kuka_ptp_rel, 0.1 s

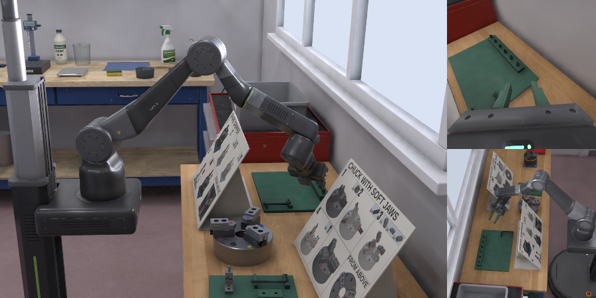R joints 12 57 61 55 55 81, 738 -35 116, 42 60 -69, 83 -56 2, 42. Torso joints 525. Base. Camera 332 -1647 805, 6 94 -33, 100 -6 1

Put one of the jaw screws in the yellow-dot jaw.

PTP_REL {A1 -1.28, A2 1.78, A3 -0.94, A4 3.72, A5 -0.77, A6 -1.72}
